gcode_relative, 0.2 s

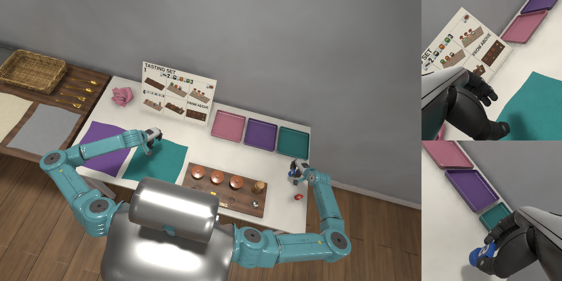R 482 -515 941, 0 -1 -100, 99 17 0, 24, tips 15 28 124, 21 66 125, 4 66 125. L 467 217 982, 0 0 -100, -94 33 0, 41, tips 15 -19 124, 21 -74 125, 4 -75 125. Base. Camera -17 -52 2051, 46 0 -89, 18 -98 10

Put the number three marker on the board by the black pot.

T1 G91 G1 X-3.6 Y38.9 Z7.9 A-0.1 B0.0 C7.5 S8.6
T1 M100 (thumb) 0.6 2.0 -0.7
T1 M100 (index) -0.5 -1.0 0.1
T2 G91 G1 X0.0 Y0.0 Z0.0 A0.0 B0.0 C0.0 S40.2
